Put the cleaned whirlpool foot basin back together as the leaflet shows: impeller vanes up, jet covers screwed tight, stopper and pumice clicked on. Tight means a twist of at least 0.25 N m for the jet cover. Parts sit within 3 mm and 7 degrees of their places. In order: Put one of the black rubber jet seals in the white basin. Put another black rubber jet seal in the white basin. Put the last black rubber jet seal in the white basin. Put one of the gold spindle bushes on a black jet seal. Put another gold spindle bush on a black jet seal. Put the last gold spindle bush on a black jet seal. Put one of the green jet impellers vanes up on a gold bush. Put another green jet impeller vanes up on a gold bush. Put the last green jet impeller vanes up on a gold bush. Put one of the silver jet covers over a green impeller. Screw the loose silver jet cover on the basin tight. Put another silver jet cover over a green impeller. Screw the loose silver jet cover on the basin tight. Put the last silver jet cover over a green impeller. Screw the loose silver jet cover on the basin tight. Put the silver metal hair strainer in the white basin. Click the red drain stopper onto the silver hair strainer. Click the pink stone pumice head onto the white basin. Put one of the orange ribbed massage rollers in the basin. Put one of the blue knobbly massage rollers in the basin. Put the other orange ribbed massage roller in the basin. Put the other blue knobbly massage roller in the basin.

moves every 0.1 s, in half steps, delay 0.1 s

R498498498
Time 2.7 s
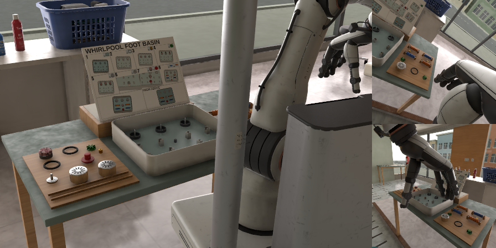C525 R629612583500600500464500593137t521485675i530648677m506649678r482650673l460647646e572529484

B504497500
B513491500
B524482500
B534474500
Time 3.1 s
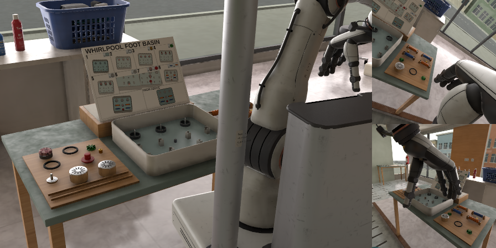C525 R630612587500600500464500593137t521485675i530648677m506649678r482650673l460647646e573529487

B542469500
B546467500
B545467500
B541470500
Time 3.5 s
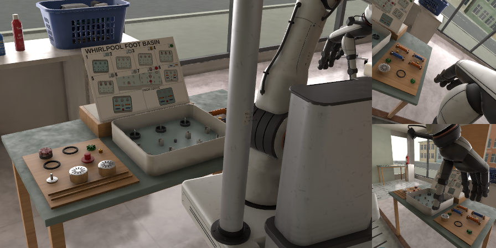C525 R636612610500600500464500593137t521485675i530648677m506649678r482650673l460647646e579529508

B535475500
B525482500
B513490500
hold
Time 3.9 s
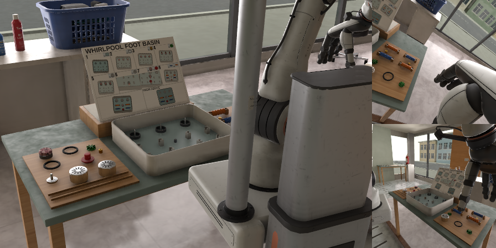C525 R641612627499600499464501593137t521485675i530648677m506649678r482650673l460647646e584529527

hold
hold
hold
R500498500
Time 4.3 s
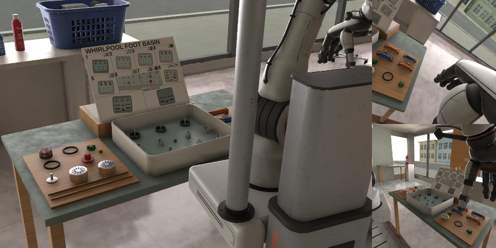C525 R640612626500600500464500593137t521485675i530648677m506649678r482650673l460647646e584529527

hold
Re498506498
Re498512498
Re498516498
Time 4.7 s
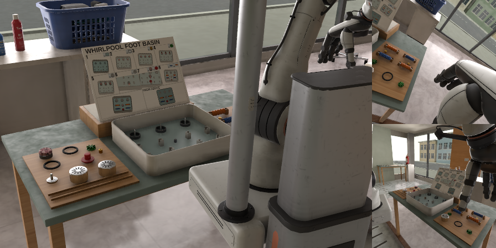C525 R641612627500600500464500593137t521485675i530648677m506649678r482650673l460647646e584531527

R498496498e498518498
Re498522498
Re498528498
Re498532498
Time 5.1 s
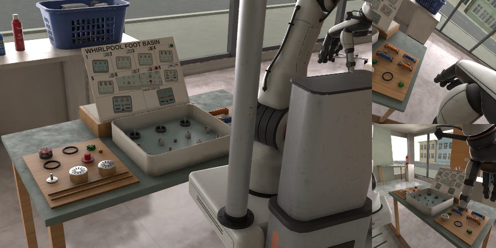C525 R641612627500600500464500593137t521485675i530648677m506649678r482650673l460647646e583534527

Re498534498
Re498536498
Re500538500
Re500540500
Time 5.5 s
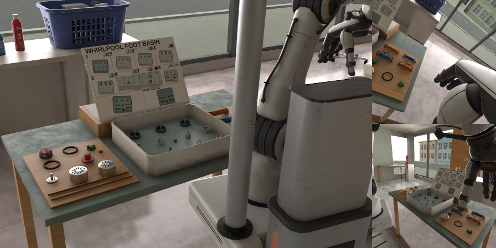C525 R641612627500600500464500593137t521485675i530648677m506649678r482650673l460647646e583543526

Re500540500
Re500540502
Re502540502
Re502542502
